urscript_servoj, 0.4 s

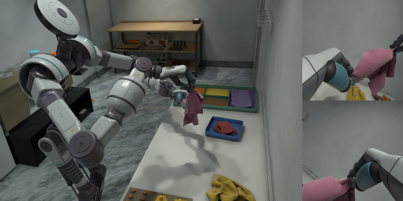R joints 76 42 -49 123 24 -76 53, 743 -91 466, 55 10 -83, 82 15 55, 0, tips 21 48 154, 32 64 155, 6 58 153. L joints 65 52 -69 111 -11 -13 143, 718 33 283, 20 -93 -32, -96 -13 -24, 0, tips 21 -54 150, 28 -69 154, 6 -65 152. Torso joints 531. Base. Camera 842 -1306 1024, -21 87 -45, 98 20 -7
servoj([1.3324, 0.7332, -0.8605, 2.1473, 0.4108, -1.3240, 0.9250]) # right
rq_move(255) # right
set_thumb([0.021, 0.048, 0.154]) # right
set_index([0.032, 0.064, 0.155]) # right
set_middle([0.006, 0.058, 0.153]) # right
servoj([1.1269, 0.9155, -1.2023, 1.9353, -0.1931, -0.2285, 2.4930]) # left
rq_move(255) # left
set_thumb([0.021, -0.054, 0.150]) # left
set_index([0.028, -0.069, 0.154]) # left
set_middle([0.006, -0.065, 0.152]) # left
set_torso([0.531])
set_base([0.000, 0.000, 0.0000])

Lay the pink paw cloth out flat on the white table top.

servoj([1.3214, 0.7591, -0.8506, 2.1710, 0.4323, -1.3306, 0.9239]) # right
set_thumb([0.025, 0.083, 0.138]) # right
set_index([0.028, 0.039, 0.144]) # right
set_middle([0.007, 0.052, 0.148]) # right
servoj([1.4393, 1.0127, -1.4877, 2.0258, -0.0654, -0.3750, 2.3081]) # left
set_thumb([0.025, -0.076, 0.140]) # left
set_index([0.029, -0.050, 0.146]) # left
set_middle([0.006, -0.061, 0.150]) # left
